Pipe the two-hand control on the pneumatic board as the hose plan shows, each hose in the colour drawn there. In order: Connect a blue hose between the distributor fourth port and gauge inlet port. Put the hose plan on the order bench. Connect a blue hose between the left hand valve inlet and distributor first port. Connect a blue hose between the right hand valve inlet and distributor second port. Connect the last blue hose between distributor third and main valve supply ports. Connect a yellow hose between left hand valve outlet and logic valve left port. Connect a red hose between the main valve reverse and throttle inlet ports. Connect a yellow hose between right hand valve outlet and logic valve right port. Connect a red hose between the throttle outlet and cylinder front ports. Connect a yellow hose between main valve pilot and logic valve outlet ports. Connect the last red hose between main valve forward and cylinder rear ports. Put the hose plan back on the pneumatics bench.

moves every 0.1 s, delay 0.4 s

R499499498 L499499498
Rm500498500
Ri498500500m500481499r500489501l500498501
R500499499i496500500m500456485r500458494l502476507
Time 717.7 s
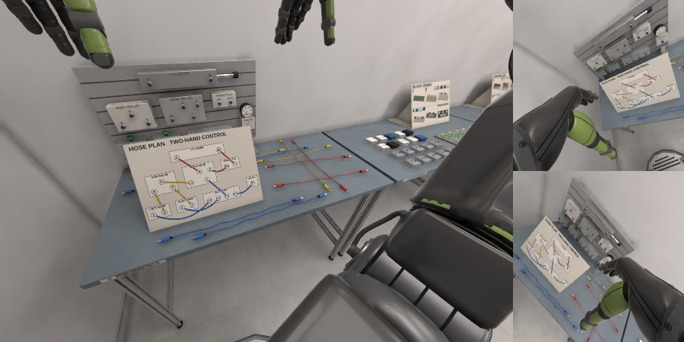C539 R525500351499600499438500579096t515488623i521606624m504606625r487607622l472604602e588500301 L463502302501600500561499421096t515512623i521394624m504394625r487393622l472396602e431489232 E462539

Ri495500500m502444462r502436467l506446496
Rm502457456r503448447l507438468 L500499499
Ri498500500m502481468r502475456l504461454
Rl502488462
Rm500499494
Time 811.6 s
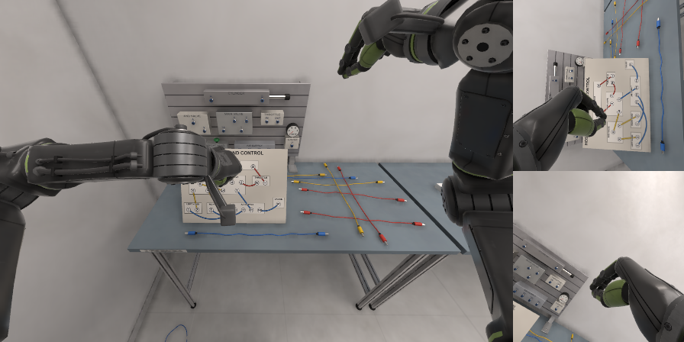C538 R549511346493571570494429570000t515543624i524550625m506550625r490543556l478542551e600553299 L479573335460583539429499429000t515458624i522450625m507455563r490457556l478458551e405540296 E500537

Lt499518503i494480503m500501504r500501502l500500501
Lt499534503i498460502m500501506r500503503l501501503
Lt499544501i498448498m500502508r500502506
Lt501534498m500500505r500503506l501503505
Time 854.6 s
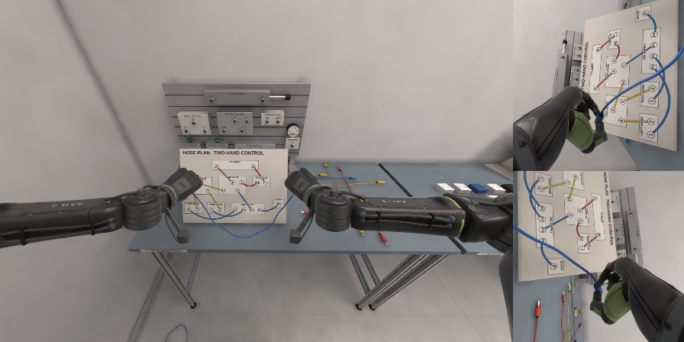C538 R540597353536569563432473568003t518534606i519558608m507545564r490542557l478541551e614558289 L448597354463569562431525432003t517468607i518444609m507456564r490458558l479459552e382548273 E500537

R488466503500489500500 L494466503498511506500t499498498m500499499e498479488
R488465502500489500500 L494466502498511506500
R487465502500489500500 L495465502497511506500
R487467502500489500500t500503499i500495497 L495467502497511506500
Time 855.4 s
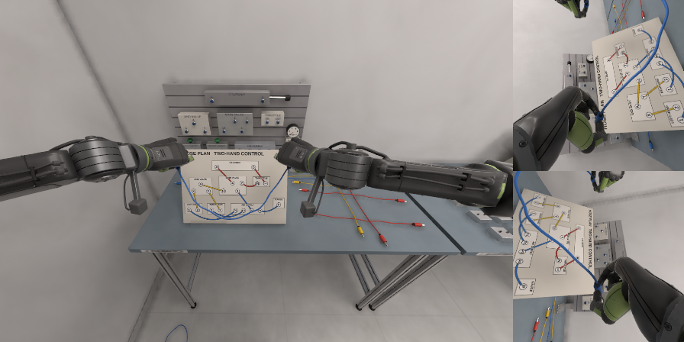C538 R529572356517569571415474546003t518534606i519558608m507545564r490542557l478541551e614544288 L443573357472569567412509454004t517468607i518444609m507455563r490458557l478459552e379535263 E500537

R488467503500489501500t500505498i501494497r500501499l500501500 L495466502498511506500t500497497i501508495
R488467502500489500500t500506497i501493496m500500499 L495466502497511506500t499498498i500506496e508489506
R487466502500489500500t500505498i501494497 L495466502497511506500
R487467503500489500500t500506497i501493496e488487505 L496465502498511506500
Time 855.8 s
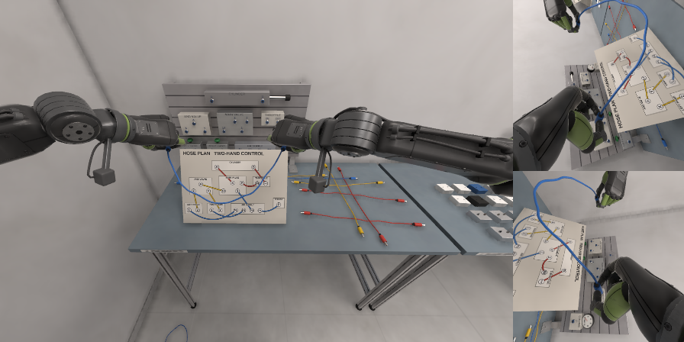C538 R523560358506569572409475532003t518533607i518557608m507545564r490542557l478541551e612536287 L441560359476569569406501467003t517468607i519444609m507455563r490457556l478459551e380530261 E500537

R488469503500490500500t501507497i502492496 L495469502498511505500
R490472503500491500500t501508496i502491495 L495473502498509505500t500498499
R492480502500493500500 L497480502499507504500
R495486500500495501500t501507497i501492496 L499485501499505503500
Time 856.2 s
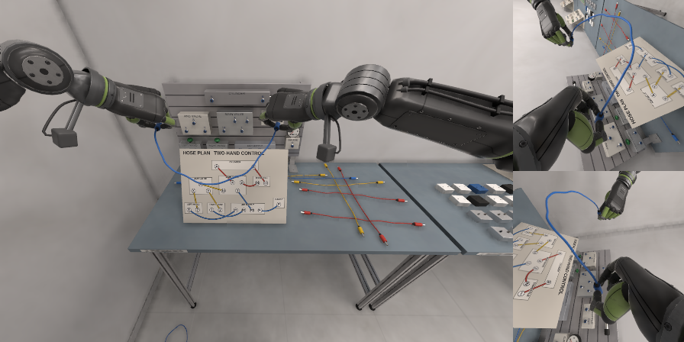C538 R516544360493569572405474515003t518534606i518557608m507545563r490543556l478542551e609530288 L439544360482570570402490484003t517468606i519444608m507455563r490457556l478458551e383525263 E500537

R498492499t500506497i500493496 L500491499
R500497498500499500500t500503498i500496498l500500499
hold
Rl501500500
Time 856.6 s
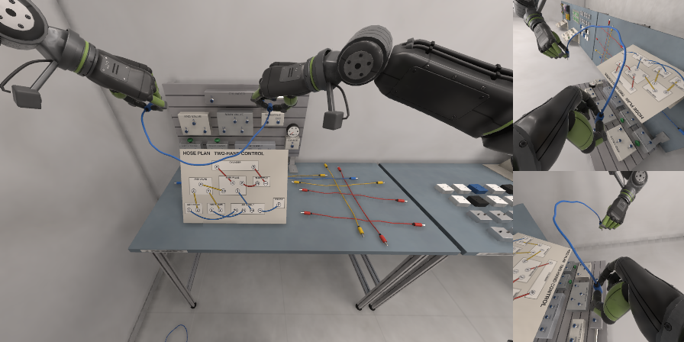C538 R511533362484569570403475503002t518534606i519557608m507545563r490543556l478542551e604527291 L437533361487570570401483499003t517468607i519444608m507455563r490457556l478458551e388521268 E500537

Rm500500501
hold
R502499499
R503499499 L501499499
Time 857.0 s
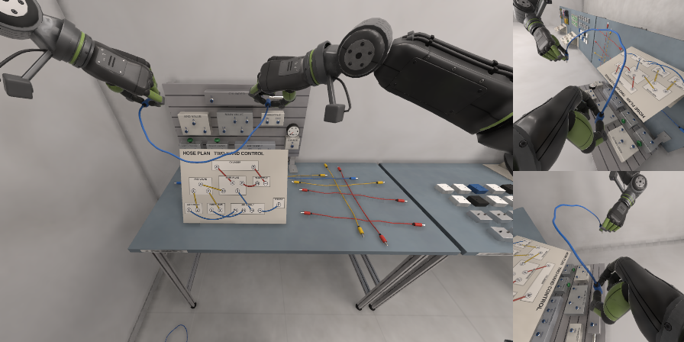C538 R510531361482569570403474500003t518533606i518557608m507545563r490543556l478542551e603527292 L437531361488571570402482501003t517468607i519444608m507455563r490457556l478458551e389521269 E500537

hold
R501499499
hold
hold
B502498500
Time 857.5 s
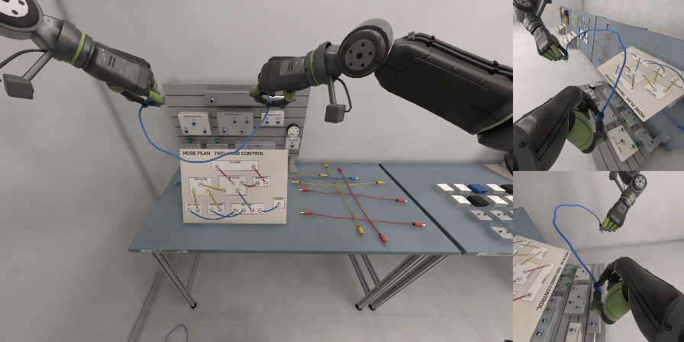C538 R511531362482569570403474500003t518534606i518557608m507545564r490543556l478542551e603527291 L437531362488571570402482501003t517468607i519444608m507455563r490457556l478458551e389521269 E500537

B508494500
B518487500
R504501502500500500500 B527480500
B535474499
B542470499
B547466499
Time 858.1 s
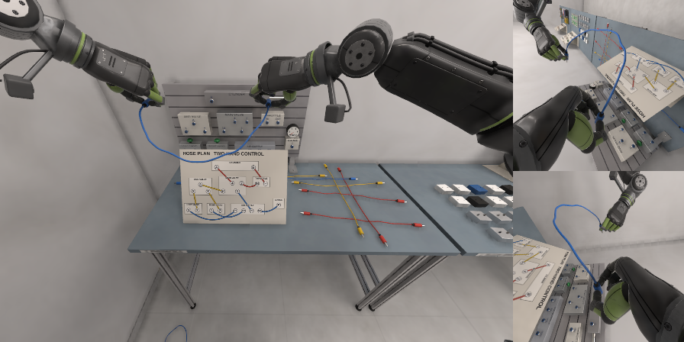C538 R511531362482569570403475500003t518534606i518557608m507545564r490543556l478542551e604528293 L437531362488570570402482501003t517468607i519444608m507455563r490457556l478458551e390521270 E500537

B551463500
B552461500
B552462499
B550463499
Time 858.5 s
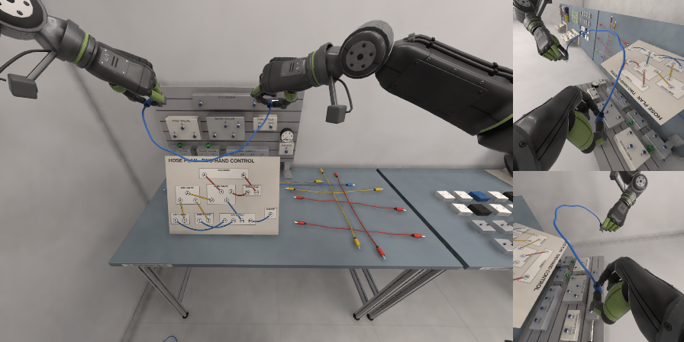C538 R511531362482569570403475500003t518534606i518557608m507545564r490543556l478542551e604528292 L437531362488571570402482501003t517468607i519444608m507455563r490457556l478458551e390520270 E500537

B547466499
R500498497 B542469500
B535474500
B527480500
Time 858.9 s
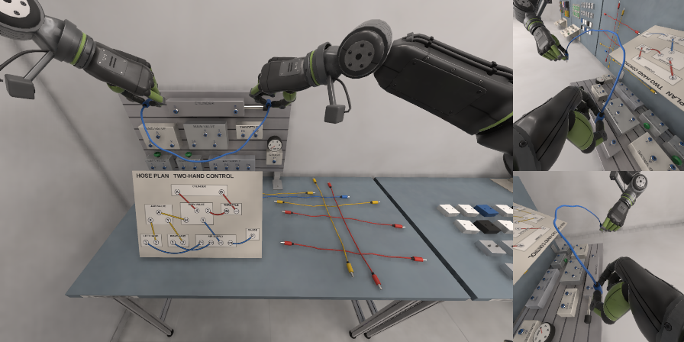C538 R511531362482569570403475500003t518534606i518557608m507545564r490543556l478542551e603527291 L437531362488571570402482501003t517468607i519444608m507455563r490457556l478458551e389521269 E500537

B518487499
B509494500
hold
hold
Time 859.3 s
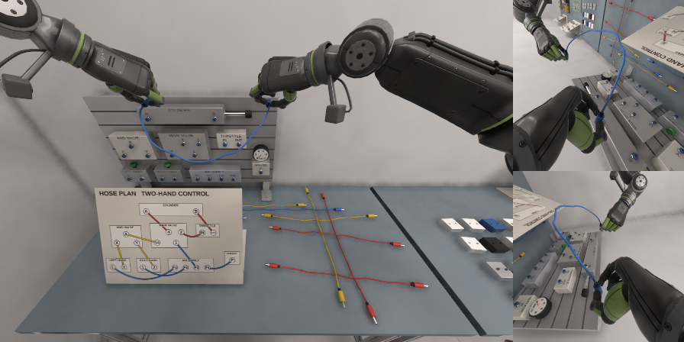C538 R511532361482569570403474500003t518534606i518557608m507545564r490543556l478542551e602527290 L436531361487571569402482501003t517468607i519444608m507455563r490457556l478458551e388520267 E500537

hold
hold
hold
hold
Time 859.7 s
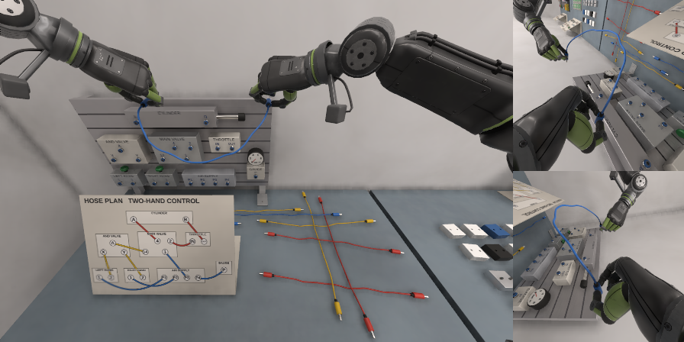C538 R510531361482569570403474500003t518534606i518557608m507545564r490543556l478542551e602527290 L436531361487571570402482501003t517468607i519444608m507455563r490457556l478458551e387521267 E500537

hold
hold
R500498497 L500498497
hold
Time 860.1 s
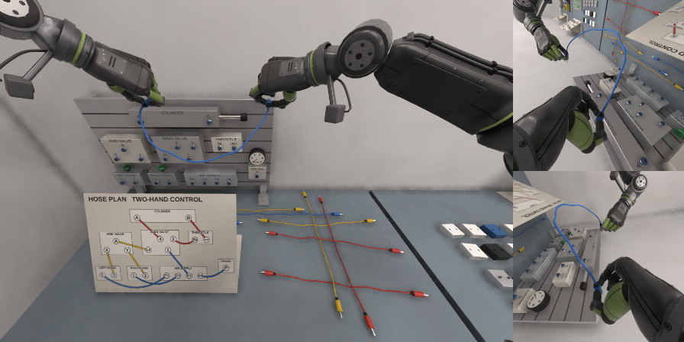C538 R511531362482569570403475500003t518534606i518557608m507545564r490543556l478542551e603528292 L437531362488571570402482501003t517468607i519444608m507455563r490457556l478458551e389521269 E500537

hold
R499505500 L502501500
R496510500499499500500 L502502499
R492516500 L501503499500500501500
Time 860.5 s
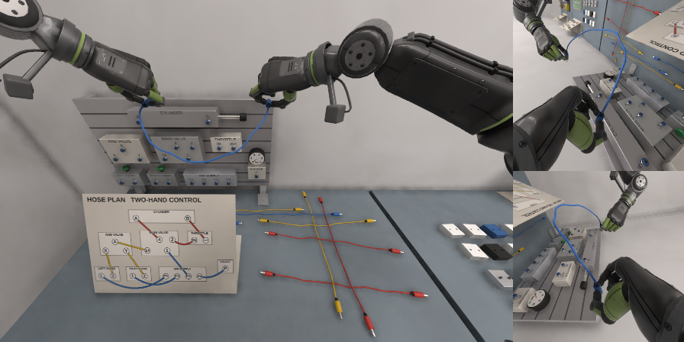C538 R511531362482569570403475500003t518534606i518557608m507545564r490543556l478542551e603527292 L437531361488571570402482501003t517468607i519444608m507455563r490457556l478458551e389521269 E500537

R490520501499499500500 L501503499
R488523501499499500500 L501504499
R487525500499498501500t499503498r500499500 L501505498500500501500
R487525501499498501500 L501505499
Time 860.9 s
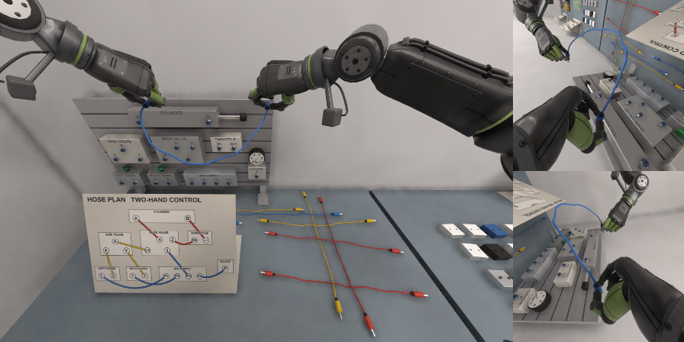C538 R510533362482569570403475500003t518534606i518557608m507545564r490543556l478542551e603528292 L437532362488571570402482501003t517468607i519444608m507455563r490457556l478458551e389521269 E500537

R487526501499498500500e492507507 L502505499
R487526501 L502505499500500501500
R487526501499499500500 L501505498
R487525501499498501500 L501505498
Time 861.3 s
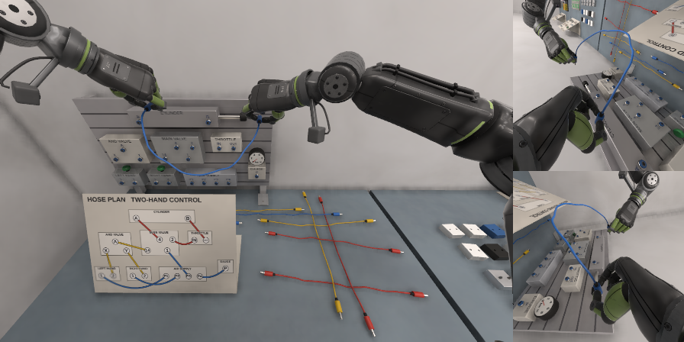C538 R504543363480571568403474498003t518534606i518557608m507545564r490543556l478542551e601532295 L437534362487571570402481501003t517468607i519444608m507455563r490457556l478458551e388522269 E500537

R487525501499498500500 L502505499500500501500
R488526501499499500500 L502505499
R488526502499499500500 L502505499
R487525502499498501500 L501505499501500501500
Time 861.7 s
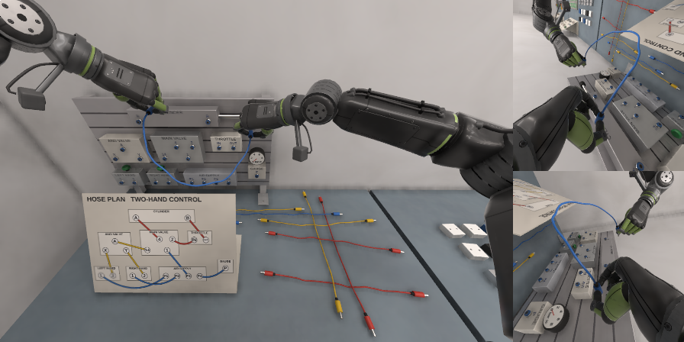C538 R498555364479572566403474497003t517534606i518557608m507545564r490542556l478542551e597535298 L437536362486570570402480501003t517468607i519444608m507455563r490457556l478458551e388522269 E500537

R487525501e488511508 L501505499
R488526500499499500500 L502505499500500501500
R490526501499499500500 L502505498
R493528501 L502505498500500501500
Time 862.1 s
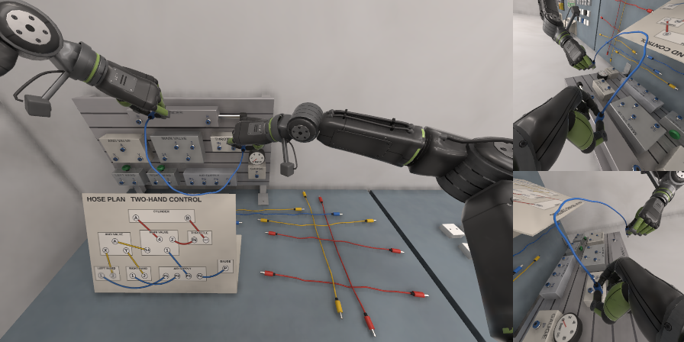C538 R493565365477573565403474495003t517534606i518557608m507545564r490542556l478542551e593540301 L437539362485570569402479501003t517468607i519444608m507455563r490457556l478458551e387523269 E500537

R494528501 L502504499t499498497i501506497
R494528501 L502504499500500501500
R494528501 L502505499500500501500
R495528501 L502505499500500501500
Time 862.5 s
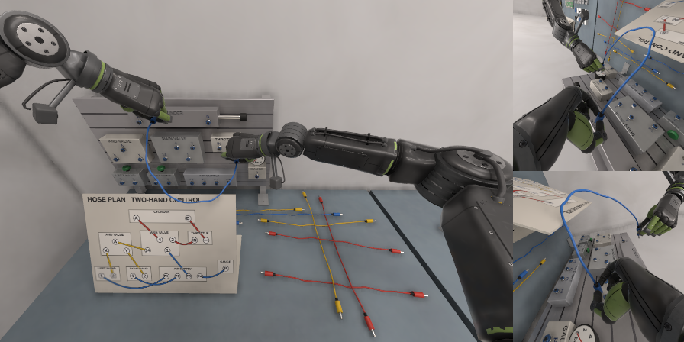C538 R486578366476574563404474494003t517534606i518557608m507545564r490542556l478542551e589546304 L437542362484570570403477501003t517468607i519444608m507455563r490457556l478458551e387524268 E500537

R494528500e491515503 L502505499500500501500
R494528500 L501505499
R494527500 L501505499500500501500e500498500
R493528501 L501505499
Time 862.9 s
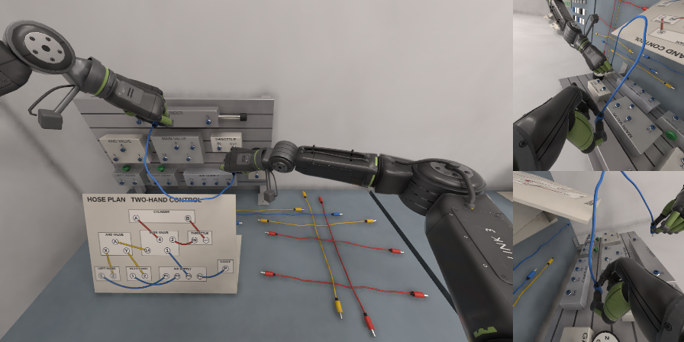C538 R483591367476574563404474493003t517534606i518557608m507545564r490542556l478542551e586554306 L437545362483570570403476501003t517468606i519444608m507455563r490457556l478458551e386525268 E500537

R492526503 L502504499501500501500
R491523505 L502505498
R489518506 L502504498500500501500
R491513505 L501503499
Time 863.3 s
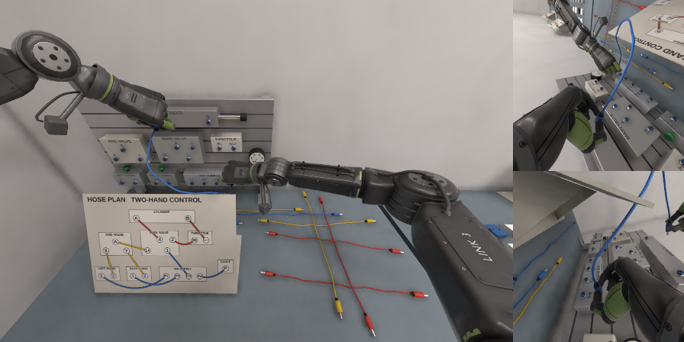C538 R481602368476574563404474493003t517534606i518557608m507545564r490542556l478542551e582561307 L437547362483570570403475500004t517468606i519444608m507455563r490457556l478458551e386525268 E500537

R495508503 L501501499
R499503500
R500500498 L502499498
hold
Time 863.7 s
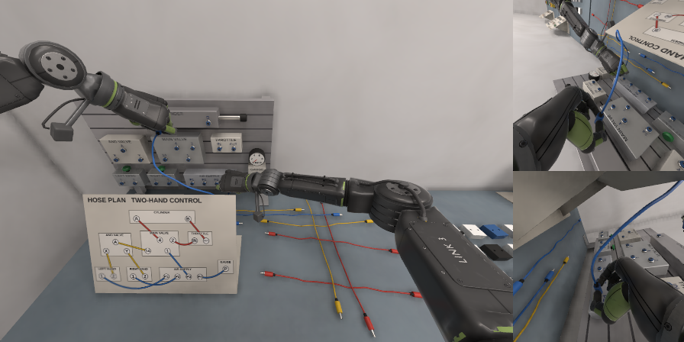C538 R476615371475574562404474493003t517534606i518557608m507545564r490542556l478542551e576567308 L438550362482569570403474500004t517468606i519444608m507455563r490457556l478458551e386526268 E500537

hold
hold
hold
hold
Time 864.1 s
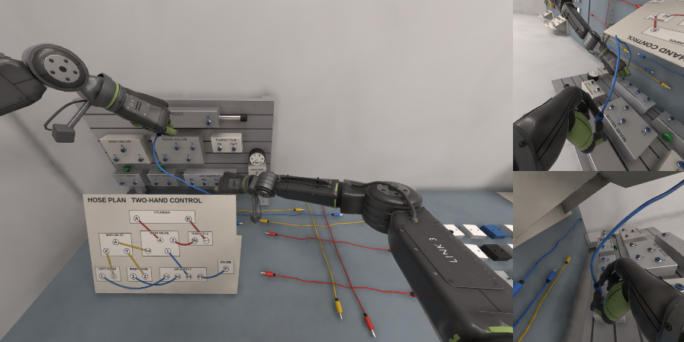C538 R475617372476574563404474493003t517534606i518557608m507545564r490542556l478542551e574568308 L438551362481569570404474500004t517468606i519444608m507455563r490457556l478458551e386526268 E500537

R500499497
hold
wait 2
R502498500
R502498501501501500500
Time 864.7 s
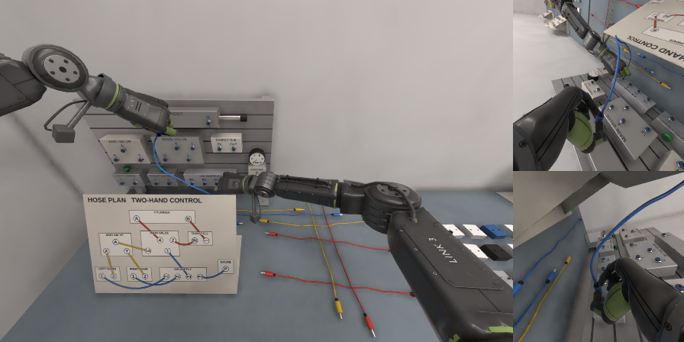C538 R474617371475574563404474493003t517534606i518557608m507545564r490542556l478542551e574569308 L438551363481569570404474500004t517468606i519444608m507455563r490457556l478458551e386526268 E500537

R502498501
R502499501500501500500
R502497502
R501498501501501500500
hold
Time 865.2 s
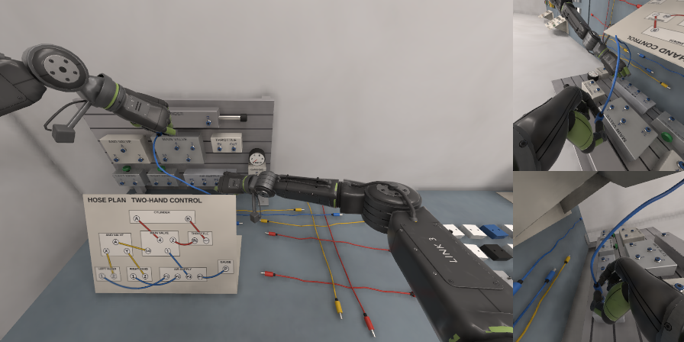C538 R474617372476574563404474494003t517534606i518557608m507545564r490542556l478542551e574569308 L438551363481569570404474500004t517468606i519444608m507455563r490457556l478458551e386526268 E500537

hold
R502498498
hold
hold
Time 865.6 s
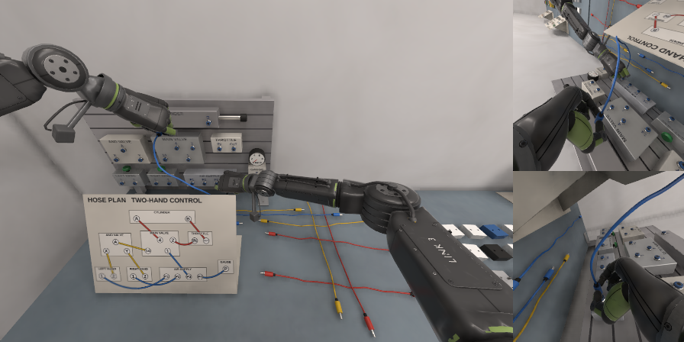C538 R475617373476574563404474495003t517534606i518557608m507545564r490542556l478542551e573569308 L438551362481569570404474500004t517468606i519444608m507455563r490457556l478458551e386526268 E500537

R501499499
R501500499
R501499500
R501499501499501500500
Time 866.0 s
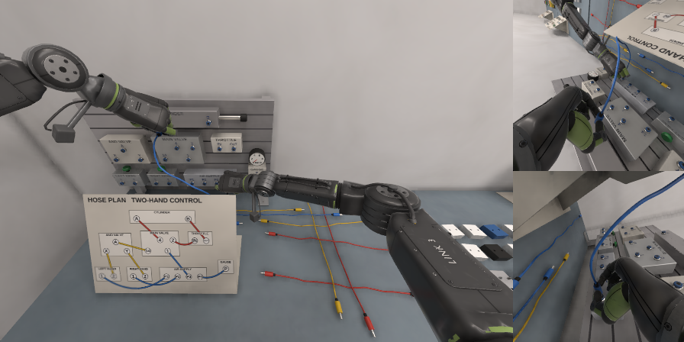C538 R475617373477573564404474495003t517534606i518557608m507545564r490542556l478542551e574570308 L438551362481569570404474500004t517468606i519444608m507455563r490457556l478458551e386526268 E500537

hold
R501499500500500500500
R501499500
R501498500
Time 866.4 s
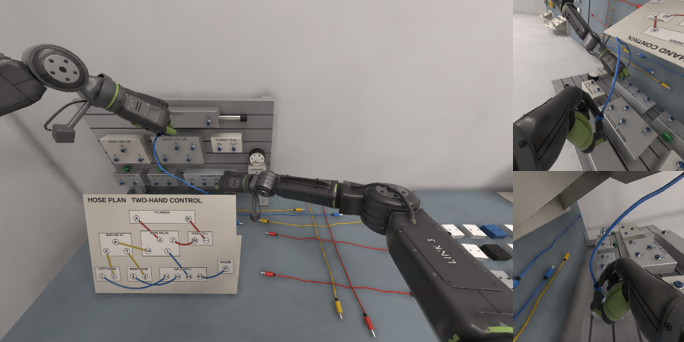C538 R475617374477573564404474495003t517534606i518557608m507545564r490542556l478542551e573569308 L438551362481569570404474500004t517468606i519444608m507455563r490457556l478458551e386526268 E500537

R501499500
R501499501
R501499501
R502499501t500504498i501495497
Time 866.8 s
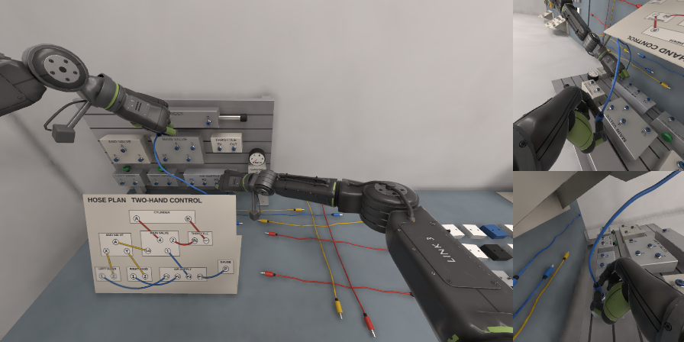C538 R475617375477574564404474496003t517534606i518557608m507545564r490542556l478542551e572568309 L438551362481569570404474500004t517468606i519444608m507455563r490457556l478458551e386526268 E500537

R502499502t499505498i501494497r500501500
R501499498t500506497i502492496m500500499 Lt500498499
Rt500507496
R501499497r500500499
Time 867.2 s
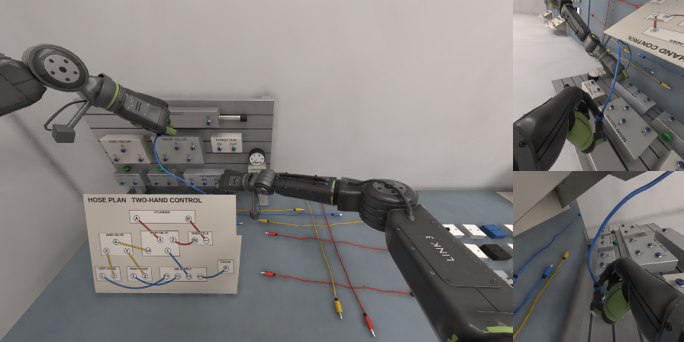C538 R475617376477574564404474496002t518534606i518557608m507545564r490542556l478542551e572567309 L438551363481569570404474500004t517468606i519444608m507455563r490457556l478458551e386526268 E500537

hold
hold
hold
Rt500505497i500493496
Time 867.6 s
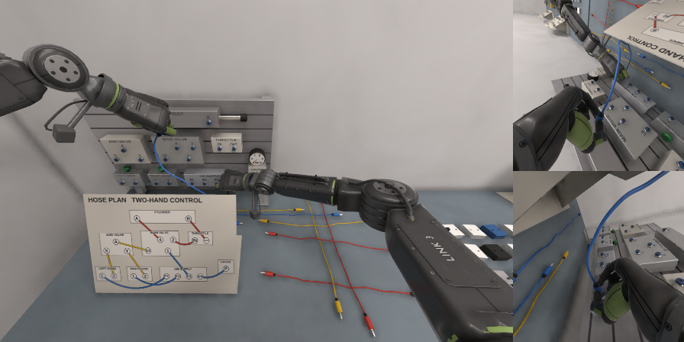C538 R475617376477574564404474496002t517534606i519557608m507545563r490543556l478542551e572567309 L438551363482569570404474500003t517468607i519444608m507455563r490457556l478458551e386526268 E500537

R501499498t500503498i500496498
R501498499
R501498500m500500501
R501499501r500500501
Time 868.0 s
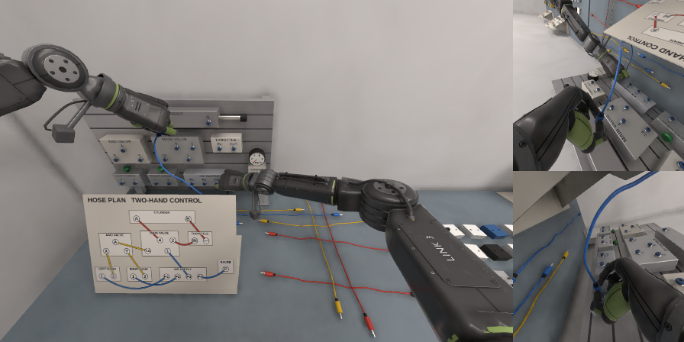C538 R475617376477574564404474496002t517534606i520557608m507545563r490543556l478542551e572567309 L438551362481569570404474500003t517468607i519444608m507455563r490457556l478458551e386526268 E500537

R501499501t500504498i501495497
R501499501t500505498i501494497
R502499501t500506497i501493496m500500499r500500499
R502499501t500507496i501492496
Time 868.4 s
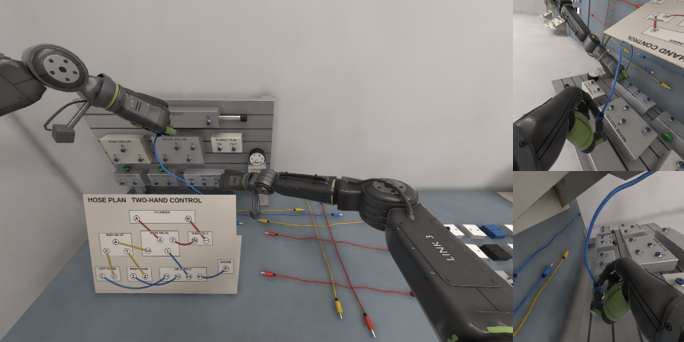C538 R475617376477574564404474496003t517534606i519558608m507545563r490543556l478542551e572567309 L438551362481569570404474500003t517468607i519444608m507455563r490457556l478458551e386526268 E500537

R502499502t500508496i501491496
R502499503e497501500
R502499503
R502499503i501491495
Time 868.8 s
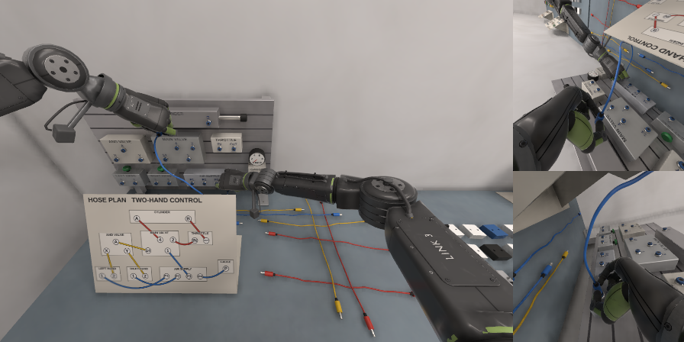C538 R475617377477574564404474495003t518534606i519557608m507545564r490543557l479542551e571565310 L438551363481569570404474500003t517468607i519444608m507455563r490457556l478458551e386526269 E500537

Re499506500
R502499502
R502500502
hold
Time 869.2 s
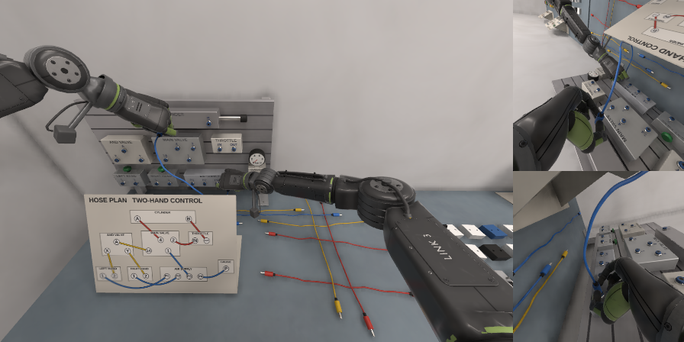C538 R475617378477574564404474495003t519534606i519557608m507545563r490543556l479542551e570566310 L438552363482569570404474500003t517468607i519444608m507455563r490457556l478458551e386527269 E500537

hold
hold
Rt499512493i502488493
Rt500517490i503483490
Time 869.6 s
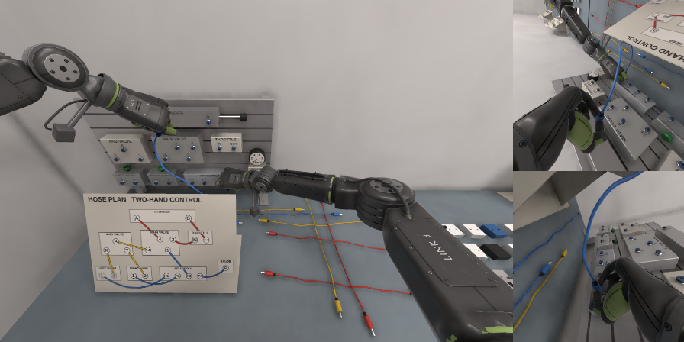C538 R475616378477574563404474495003t519534606i519558608m507545563r490543556l479542551e570566310 L438551363481569570404474500003t517468607i519444608m507455563r490457556l478458551e386526269 E500537

R502500502
R502499503t500518490i503482489
hold
R502500504
R502500505
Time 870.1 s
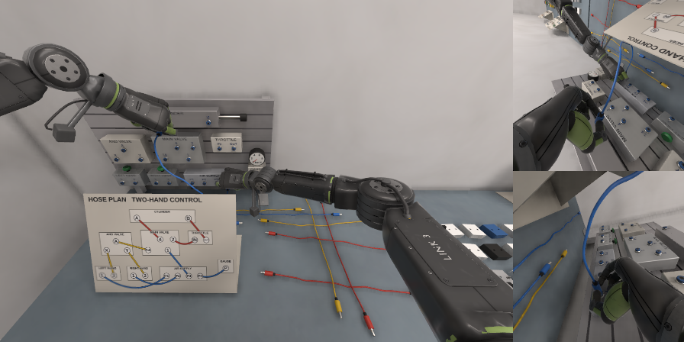C538 R475616378477574564404474495003t519534606i519558607m507545563r490543556l479542551e570566310 L438551363481569570404474500003t517468607i519444608m507455563r490457556l478458551e386526269 E500537

hold
R502500505
R502500505
hold
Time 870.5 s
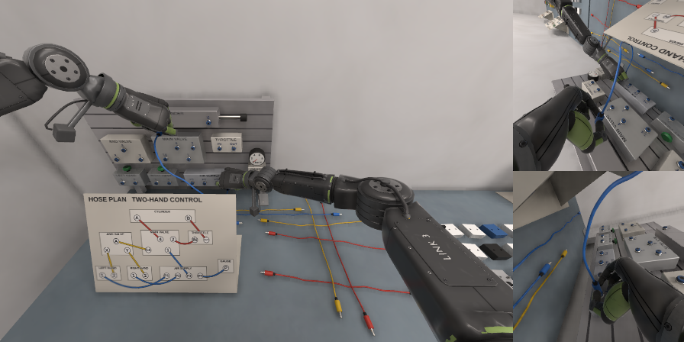C538 R475616379477574563404474495003t519534606i519557608m507545563r490543556l479542551e570566310 L438551363481569570404474500003t517468607i519444608m507455563r490457556l478458551e386526269 E500537

hold
hold
hold
hold
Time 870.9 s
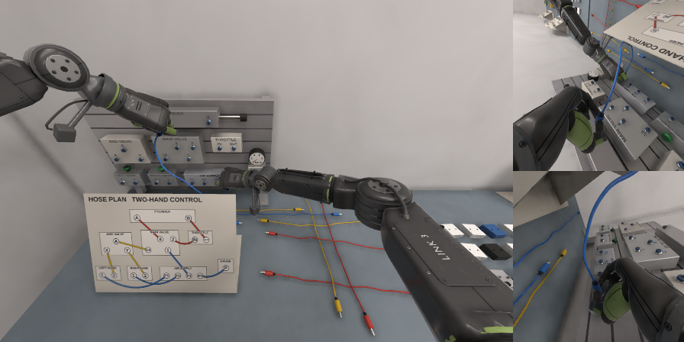C538 R475616380477574563404474495003t519534606i519557608m507545563r490543556l479542551e569567310 L438551363481569570404474500003t517468607i519444608m507455563r490457556l478458551e386526269 E500537

hold
hold
hold
hold
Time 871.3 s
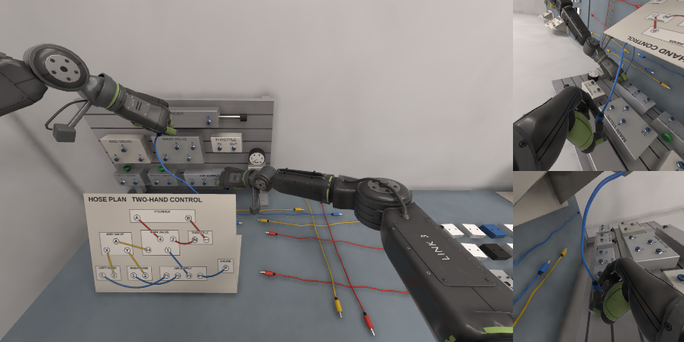C538 R475616380477574563404474495003t519534606i519557608m507545563r490543556l479542551e569567310 L438551363481569570404474500003t517468607i519444608m507455563r490457556l478458551e386526269 E500537

hold
hold
hold
hold
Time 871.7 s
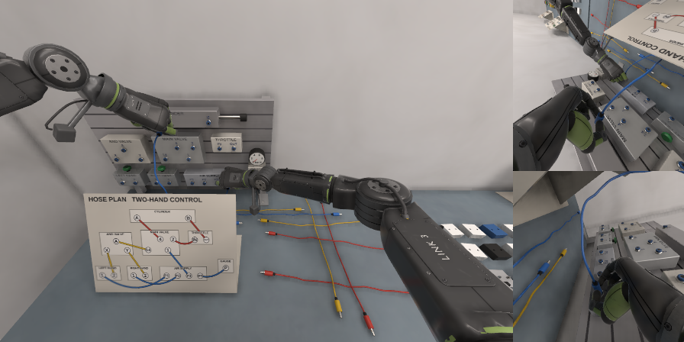C538 R475616380477574563404474495003t519534606i519557608m507545563r490543556l479542551e569567310 L438551363481569570404474500003t517468607i519444608m507455563r490457556l478458551e386526269 E500537

hold
hold
hold
R502500502
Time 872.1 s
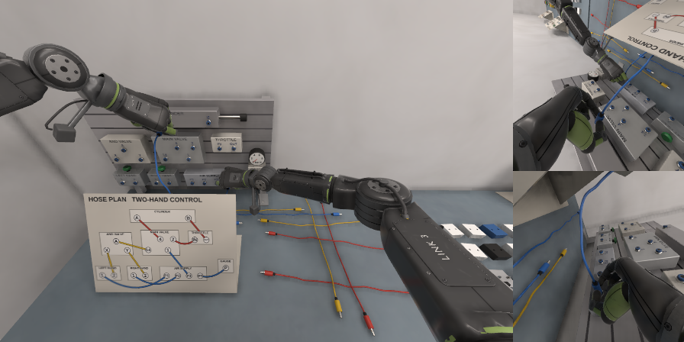C538 R475616380477574563404474495003t519534606i519557608m507545563r490543556l479542551e569567310 L438551363481569570404474500003t517468607i519444608m507455563r490457556l478458551e386526269 E500537

R502500501
R502500500
R502500499
R502500498
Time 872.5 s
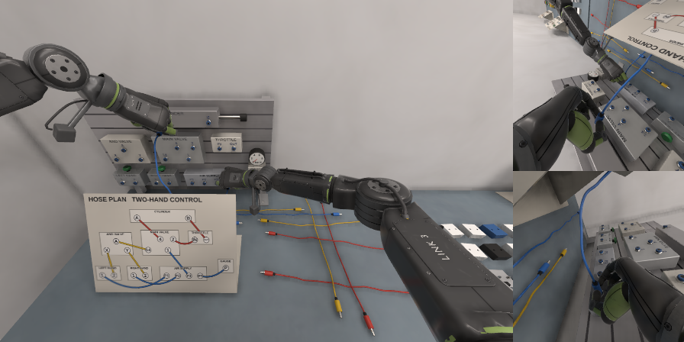C538 R475616380477574563404474495003t519534606i519557608m507545563r490543556l479542551e569567310 L438551363481569570404474500003t517468607i519444608m507455563r490457556l478458551e386526269 E500537

Rt499518489
R502500497
R502500496
hold
